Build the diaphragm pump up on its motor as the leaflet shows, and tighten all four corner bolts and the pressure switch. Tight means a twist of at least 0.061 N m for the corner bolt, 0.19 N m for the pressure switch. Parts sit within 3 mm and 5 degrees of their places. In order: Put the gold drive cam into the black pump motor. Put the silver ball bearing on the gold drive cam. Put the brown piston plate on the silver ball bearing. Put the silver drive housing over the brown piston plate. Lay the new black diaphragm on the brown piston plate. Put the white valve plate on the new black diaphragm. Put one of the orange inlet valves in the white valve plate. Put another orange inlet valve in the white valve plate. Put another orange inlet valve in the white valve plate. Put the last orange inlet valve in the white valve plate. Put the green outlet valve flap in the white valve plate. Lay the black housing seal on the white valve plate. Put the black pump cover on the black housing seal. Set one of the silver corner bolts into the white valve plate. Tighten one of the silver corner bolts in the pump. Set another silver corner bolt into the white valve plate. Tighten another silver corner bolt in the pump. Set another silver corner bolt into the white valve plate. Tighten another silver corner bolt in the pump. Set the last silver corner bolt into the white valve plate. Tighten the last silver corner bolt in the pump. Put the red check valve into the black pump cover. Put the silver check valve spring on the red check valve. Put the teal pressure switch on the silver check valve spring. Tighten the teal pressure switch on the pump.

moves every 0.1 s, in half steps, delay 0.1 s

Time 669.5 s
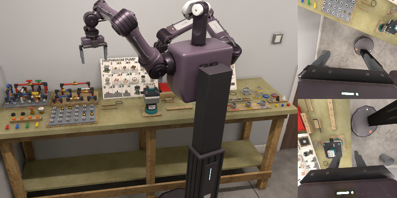C528 R519686664500600501518501402044e585593690 L429636616500600500591500540110e475569556

hold
hold
hold
hold
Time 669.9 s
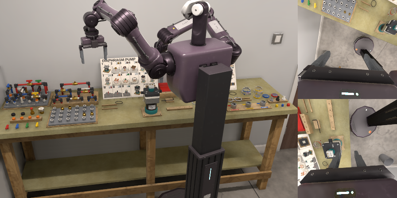C528 R519686664500600500518500402044e585593690 L429636616500600500591500540110e475569556

R505498496
R506500498
R506500498
hold
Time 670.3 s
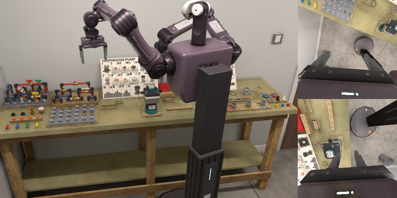C528 R520686664500600500518500402044e585593690 L429636616500600500591500540110e475569556

hold
hold
hold
hold
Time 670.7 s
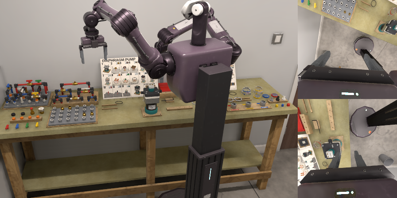C528 R520686664500600500518500402044e585593690 L429636616500600500591500540110e475569556

hold
hold
hold
hold
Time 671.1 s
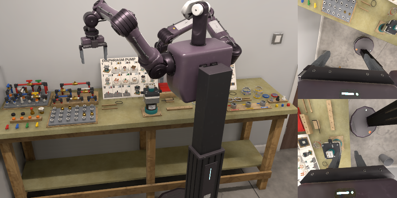C528 R520686664500600500518500402044e585593690 L429636616500600500591500540110e475569556

done
